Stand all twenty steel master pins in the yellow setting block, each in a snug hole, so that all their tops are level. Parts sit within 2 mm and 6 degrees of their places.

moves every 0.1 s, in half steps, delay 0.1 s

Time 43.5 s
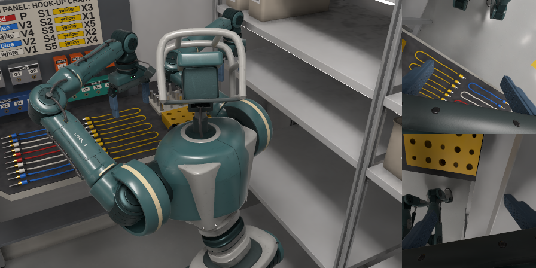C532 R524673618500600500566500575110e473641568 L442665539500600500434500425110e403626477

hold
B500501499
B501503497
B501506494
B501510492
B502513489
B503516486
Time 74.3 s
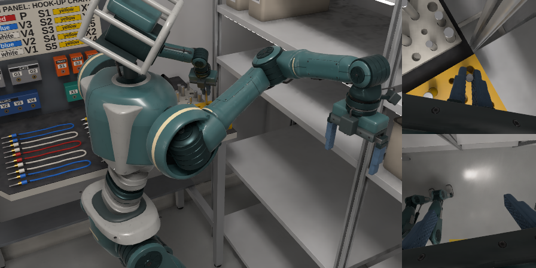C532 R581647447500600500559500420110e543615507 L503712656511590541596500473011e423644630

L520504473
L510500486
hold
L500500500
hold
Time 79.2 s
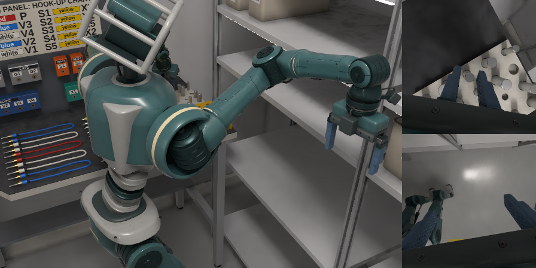C532 R581647447500600500559500420110e543615507 L459723697512590541596500473027e399648627

hold
L500500500
L500500500500500500473
hold
hold
hold
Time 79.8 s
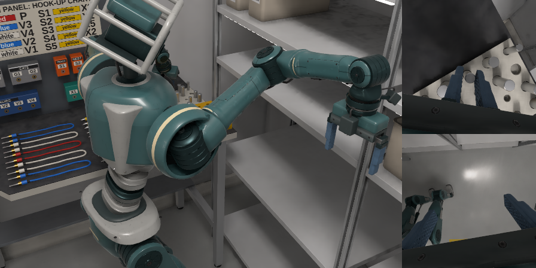C532 R581647447500600500559500420110e543615507 L459724697512590541596500473015e400649627

hold
hold
L500484500
L500464500
L501436498
L502420492
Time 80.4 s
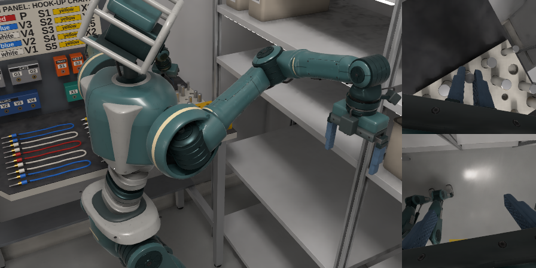C532 R581647447500600500559500420110e543615507 L459721697512590541596500473014e399648627

L507436460
L512466424
L513490404
L514504396
L514510394
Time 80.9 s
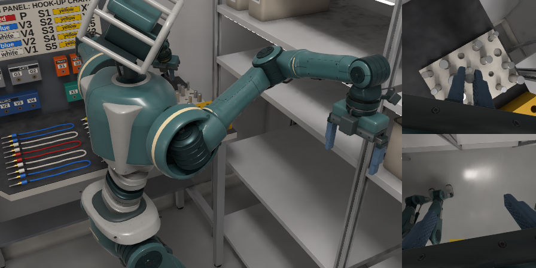C532 R581647447500600500559500420110e543615507 L461707683512590541596500473014e390646624

L517510392
L519510393
L518510395
L517510397
Re500502500 L519510399e520496510
